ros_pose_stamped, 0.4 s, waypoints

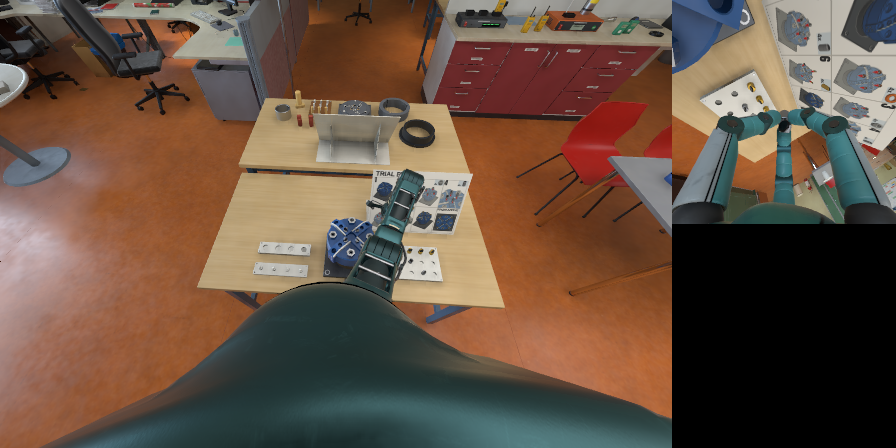R 544 -290 231, 23 -37 -90, 44 -79 43, 11, tips 0 -13 152, 12 7 152, -12 7 152. Camera 99 -7 960, 52 -5 -85, -9 -100 0
pose: {position: {x: 0.5436, y: -0.2898, z: 0.2313}, orientation: {x: 0.943, y: 0.247, z: 0.066, w: 0.212}}
gripper: {position: 0.0107}
thumb: {thumb_x: 0.0000, thumb_y: -0.0133, thumb_z: 0.1517}
index: {index_x: 0.0125, index_y: 0.0072, index_z: 0.1520}
middle: {middle_x: -0.0115, middle_y: 0.0066, middle_z: 0.1522}

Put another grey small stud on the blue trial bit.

pose: {position: {x: 0.5609, y: -0.2450, z: 0.2558}, orientation: {x: 0.983, y: 0.034, z: 0.074, w: 0.165}}
gripper: {position: 0.0000}
thumb: {thumb_x: 0.0000, thumb_y: -0.0046, thumb_z: 0.1474}
index: {index_x: 0.0005, index_y: -0.0018, index_z: 0.1442}
middle: {middle_x: 0.0008, middle_y: -0.0004, middle_z: 0.1451}
